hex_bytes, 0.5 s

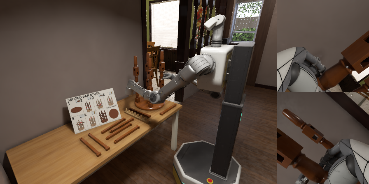R 220 514 1590, -86 3 -52, -52 0 86, 30, tips 14 25 133, 25 71 135, 7 72 135, -11 74 131. L -42 551 1582, 69 6 72, 72 2 -69, 27, tips 15 -27 134, 26 -70 135, 6 -70 135, -12 -74 131. Base. Camera 1411, -2 39 92, 100 4 0

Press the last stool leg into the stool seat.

7F07F5800800800800D9C80080080080780D7FD8008008008008008007FC7F87FA800800800E2A80080080080080080080080080080D803801800800800
